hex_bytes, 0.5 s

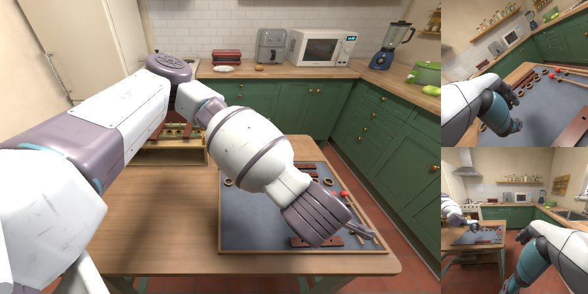R 585 217 -250, -47 83 30, 33 -15 93, 119, tips 21 -13 152, 30 130 154, 6 130 155. L 215 465 323, 4 97 22, -24 22 -95, 31, tips 21 -32 153, 34 -84 155, 9 -84 155. Base. Head 40 38. Camera 1370, 0 61 79, 100 0 0

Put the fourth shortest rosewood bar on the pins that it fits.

800800800800800800000800800800800800800800800800BD1A8891285478F4FABC5800800800800800800800800800800800800800800
